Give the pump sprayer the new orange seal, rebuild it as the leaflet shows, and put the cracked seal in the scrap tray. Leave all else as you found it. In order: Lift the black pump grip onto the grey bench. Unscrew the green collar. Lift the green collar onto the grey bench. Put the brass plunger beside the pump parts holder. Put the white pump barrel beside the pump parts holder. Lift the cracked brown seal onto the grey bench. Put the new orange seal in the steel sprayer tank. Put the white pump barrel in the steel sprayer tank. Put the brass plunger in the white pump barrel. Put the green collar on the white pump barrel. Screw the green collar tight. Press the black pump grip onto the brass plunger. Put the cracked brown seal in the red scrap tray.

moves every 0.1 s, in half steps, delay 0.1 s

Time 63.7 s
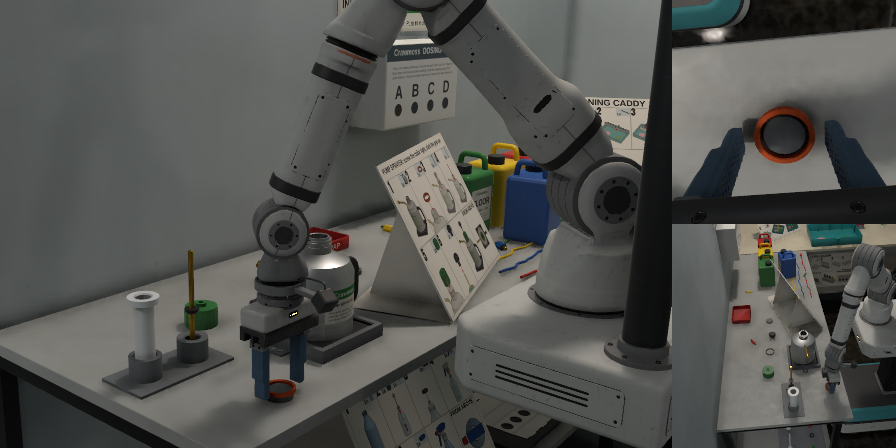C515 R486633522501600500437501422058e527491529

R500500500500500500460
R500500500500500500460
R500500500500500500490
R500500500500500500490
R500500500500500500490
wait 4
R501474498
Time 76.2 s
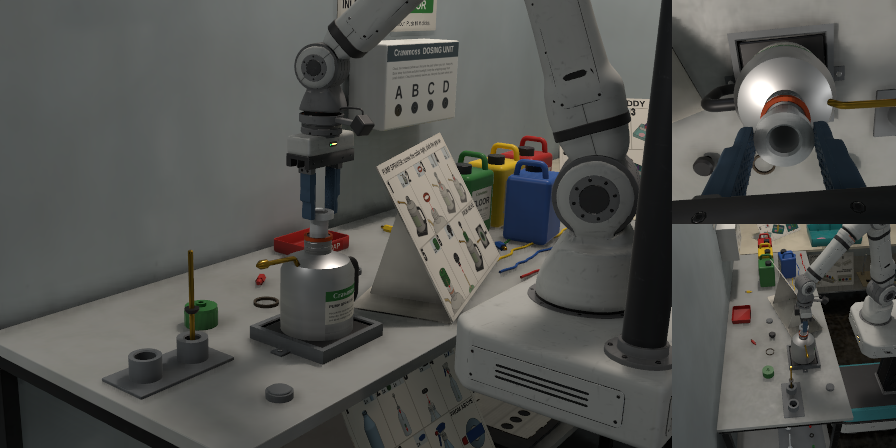C515 R498585576501600500437500422044e566468552

R500522500
R502510501
hold
hold
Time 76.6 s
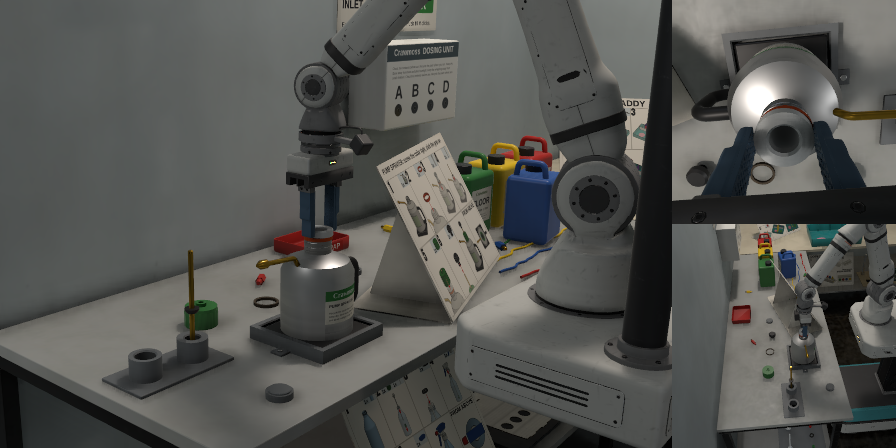C515 R498591576501600500437500422044e562469553

R500500500500500500517
hold
hold
hold
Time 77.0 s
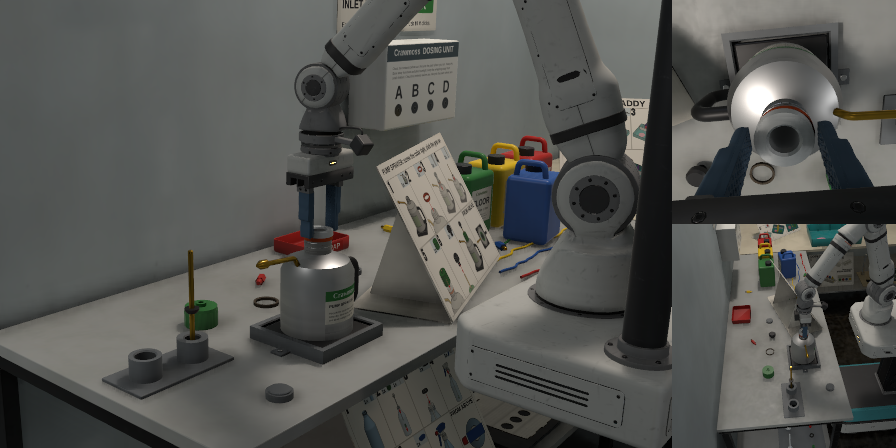C515 R498591576501600500437500422055e562469553

hold
hold
R495476497
R486452493
R460448477
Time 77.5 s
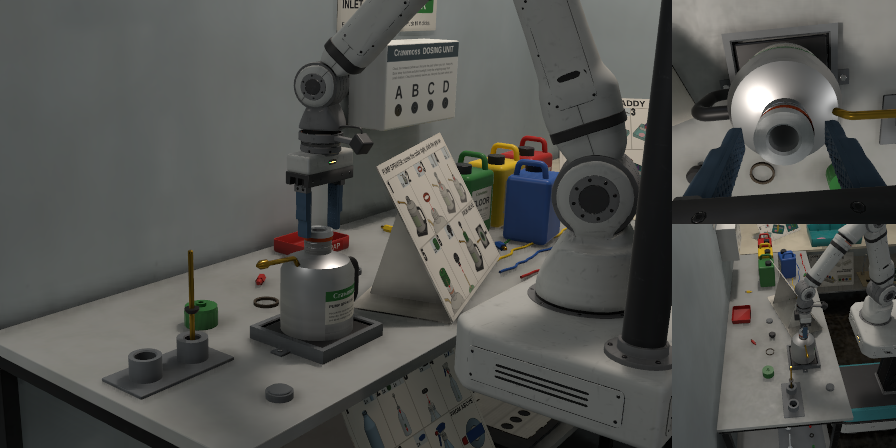C515 R497589576501600500437500422061e563469553

R430460461500500500466
R409480452
R403492450
R404498446
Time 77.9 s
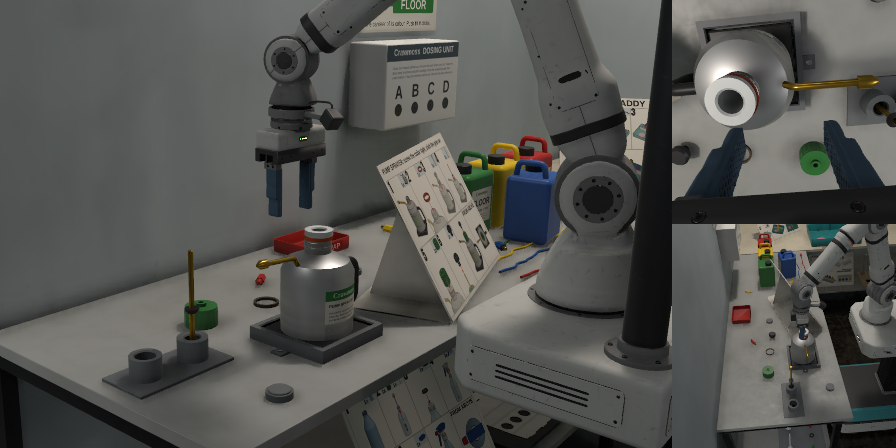C515 R484581569501600500437501422055e559470550

R403502443
R406508442
R411518446
R426536459
